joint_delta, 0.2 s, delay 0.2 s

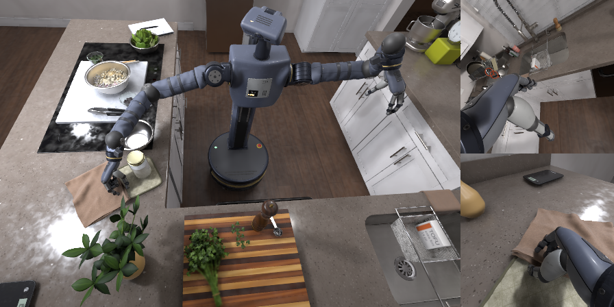R joints 25 75 -16 68 79 -47 47, 571 -653 25, 43 40 -81, 60 -80 -7, 17, tips 15 24 124, 15 69 125, 6 43 75, -10 40 66, -21 39 59. L joints 146 78 -91 108 87 -115 46, 380 440 345, 0 0 -100, -91 -42 0, 96, tips 15 12 123, 21 -106 124, 4 -106 125, -13 -107 122, -28 -104 102. Torso joints 653. Camera 984 -281 965, -52 11 -85, 9 99 7

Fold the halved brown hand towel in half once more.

R497492499492499507494500t500500500i500500500m500500500r500500500l500500500 L499498500500500501501500
